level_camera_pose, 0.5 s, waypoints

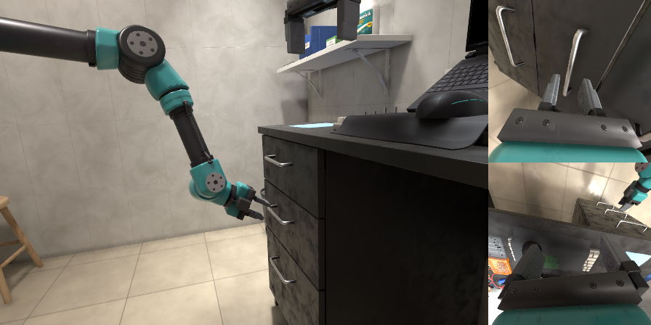R 133 -107 478, 0 100 0, -58 0 81, 94. L 35 300 765, 84 50 20, 48 -87 12, 34. Camera 428, -1 20 98, 100 6 0
R533473370500600500442500581094 L509575441584550520548413512034

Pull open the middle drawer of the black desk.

L518581444
